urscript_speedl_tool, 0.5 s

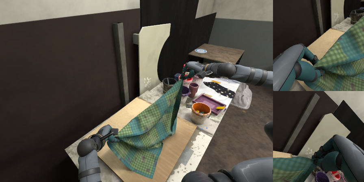R 243 369 636, -30 86 41, -36 -50 79, 0, tips 15 42 124, 24 47 125, 5 48 125, -10 43 56, -22 42 51. L -114 569 400, 43 88 22, 30 9 -95, 0, tips 15 -36 125, 23 -48 125, 8 -49 127, -10 -43 56, -22 -42 51. Camera 803, -2 58 81, 100 3 0

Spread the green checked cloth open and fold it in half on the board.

speedl(in_tool([-0.002, -0.001, 0.002, 0.00, 0.00, -0.02]), a=5) # right
rq_move(255) # right
set_thumb([0.000, 0.000, 0.000]) # right
set_index([0.000, 0.000, 0.000]) # right
set_middle([0.000, 0.000, 0.000]) # right
set_ring([0.000, 0.000, 0.000]) # right
set_little([0.000, 0.000, 0.000]) # right
speedl(in_tool([-0.002, 0.001, 0.000, 0.00, 0.00, 0.00]), a=5) # left
rq_move(255) # left
set_thumb([0.000, 0.000, 0.000]) # left
set_index([0.000, 0.000, 0.000]) # left
set_middle([0.000, 0.000, 0.000]) # left
set_ring([0.000, 0.000, 0.000]) # left
set_little([0.000, 0.000, 0.000]) # left
